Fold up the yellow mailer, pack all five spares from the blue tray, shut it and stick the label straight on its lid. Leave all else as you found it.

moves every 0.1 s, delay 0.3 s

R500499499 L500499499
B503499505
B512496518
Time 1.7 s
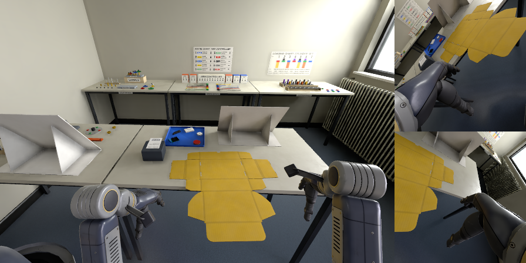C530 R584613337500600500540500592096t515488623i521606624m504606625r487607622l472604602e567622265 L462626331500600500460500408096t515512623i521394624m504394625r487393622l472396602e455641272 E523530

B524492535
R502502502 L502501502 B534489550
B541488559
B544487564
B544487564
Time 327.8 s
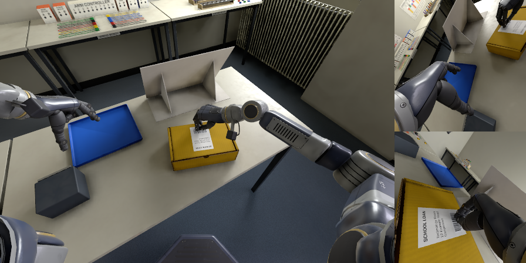C552 R501630356468594514415465539000t515547622i522551626m506549624r488551621l473553609e599594290 L417592322498600492473492404096t515512623i524394624m506394625r490460566l478461560e372562238 E500552

hold
hold
L501500500
L502500500
hold
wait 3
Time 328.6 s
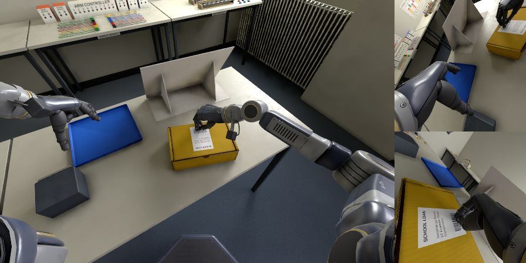C552 R501630356468594514415465539000t515547622i522551626m506549624r488551621l473553609e598594290 L417592323498600492473492404096t515512623i524394624m506394625r490460566l478461560e372562239 E500552

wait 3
R502491499e504491502
R505479497500501499500e508484503
R513470493500503499500e514481498
R519470489499504499500e517481493
R514481491
hold
hold
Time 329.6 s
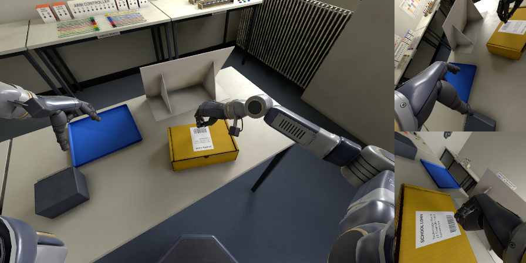C552 R504622355470594514415467541000t515547622i522551626m506549625r488551621l473553609e602588289 L417592322498600492473492404096t515512623i524394624m506394625r490460566l478461560e372562238 E500552

R500500500
hold
R504498497500501499500t504528484i497480490m499492495l500501500
R520492490499504498500t502511496i498495498m498505501r498513504l497511502
R537487482497507497500t500472506i500527504m498535505r498534505l494532501
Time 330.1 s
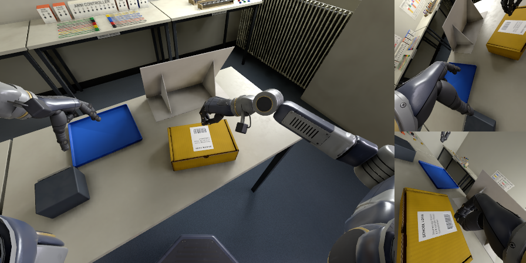C552 R507618353471595514416467543000t515547622i522551626m506549625r488551621l473553609e605585288 L417592323498600492473492404096t515512623i524394624m506394625r490460566l478461560e372562238 E500552

R545485479497509497500t499449503i501550500m499549503r499546501l499547494e527486467
R545485478497509497500t501446501i501545499m500548499r501537498e526485464
R544485478497509497500t501462495i499527496r502520497e522486463
R544485479497509496500i499512497m501512497r501512497l502508496e519484463
R544485479496509496500
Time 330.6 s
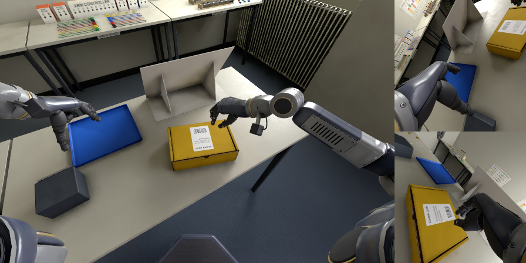C552 R521613347475596514419472552036t514526628i522575630m503578630r486581626l467583611e614581278 L417592322498600492473492404096t515512623i524394624m506394625r490460566l478461560e372562238 E500552

R545485479496509496500r500505498
R545485478497509496500e510487459
R544484478497509497500e507486459
R544484479497509497500e504487460
R544485479497509496500
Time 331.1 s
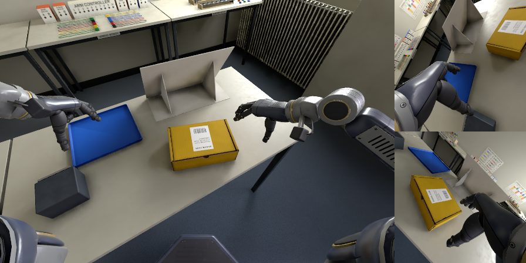C552 R543606337483598512427479565096t515488623i521603625m504606625r487606622l472603603e624574256 L417592323498600492473492404096t515512623i524394624m506394625r490460566l478461560e372562238 E500552

R544485479496509496500
R541486481496508497500
R526491488498505498500
hold
hold
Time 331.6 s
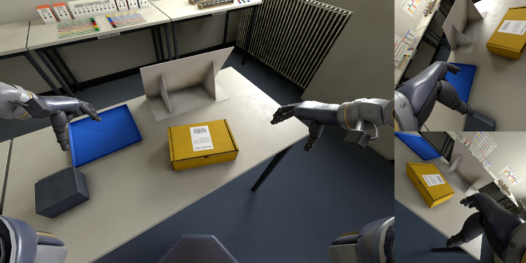C552 R570597324493599509440489579096t515488623i521604625m504606625r487607621l472603603e625568233 L417592323498600492473492404096t515512623i524394624m506394625r490460566l478461560e371562238 E500552

hold
hold
hold
hold
hold
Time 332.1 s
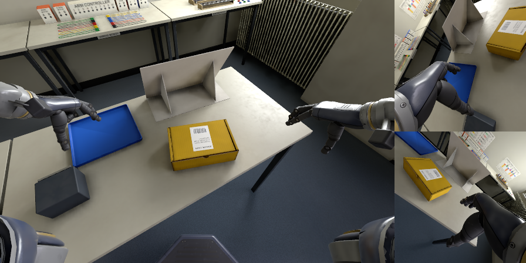C552 R577595321495600507443491582096t515488623i521604625m504606625r487607621l472603603e625567229 L417592323498600492473492404096t515512623i524394624m506394625r490460566l478461560e371562238 E500552

hold
hold
hold
hold
hold
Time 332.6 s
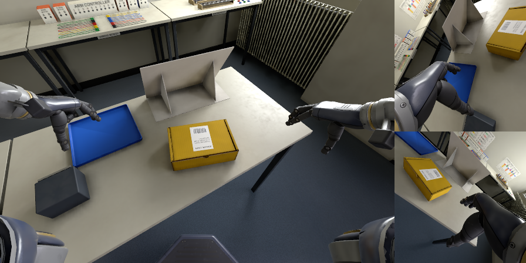C552 R577595321495600507443491582096t515488623i521604625m504606625r487607621l472603603e625567229 L417592323498600492473492404096t515512623i524394624m506394625r490460566l478461560e371562238 E500552

hold
hold
hold
hold
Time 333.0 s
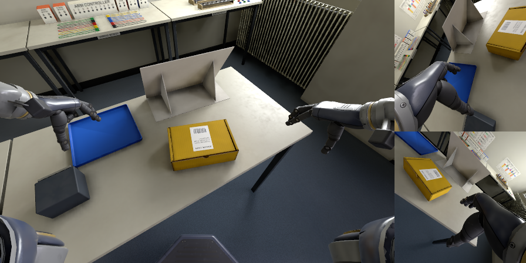C552 R577595321495600507443491582096t515488623i521604625m504606625r487607621l472603603e625567229 L417592323498600492473492404096t515512623i524394624m506394625r490460566l478461560e371562238 E500552

hold
hold
hold
hold
hold
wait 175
done
